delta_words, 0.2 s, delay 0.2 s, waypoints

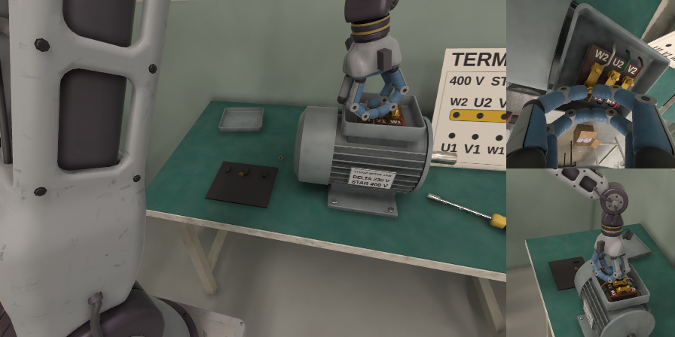R 222 304 473, 21 97 -10, 96 -19 19, 4, tips 19 -11 130, 18 10 132, -18 6 130, -18 -6 129. Base. Camera 535, -5 68 73, 100 7 0

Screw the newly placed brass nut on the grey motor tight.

R left 6 down 1 cw 17 close 4t500503498i500494496m500497499r500503498 B500500500
